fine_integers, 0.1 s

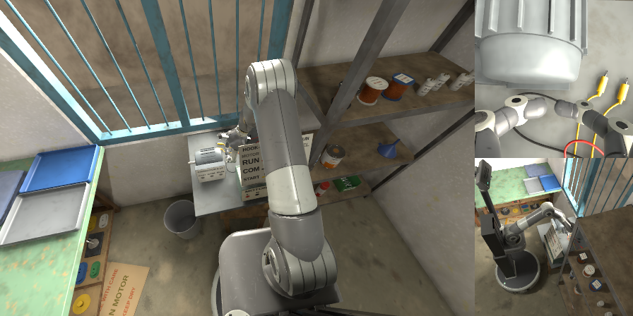R 617 123 51, -3 42 -90, 100 6 -1, 8, tips 0 -21 157, 30 125 157, 0 11 158, -30 125 157. Base. Camera 13 147 869, 58 -8 -81, -13 -99 0
61737,12275,5076,-19100,-20285,-4196,840,0,-2097,15721,3034,12513,15651,0,1073,15844,-3035,12511,15653,0,0,0

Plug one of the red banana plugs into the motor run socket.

61826,12181,5209,-19097,-20376,-4244,736,0,-1897,15814,3034,12522,15675,0,1205,15941,-3034,12521,15676,2,0,0
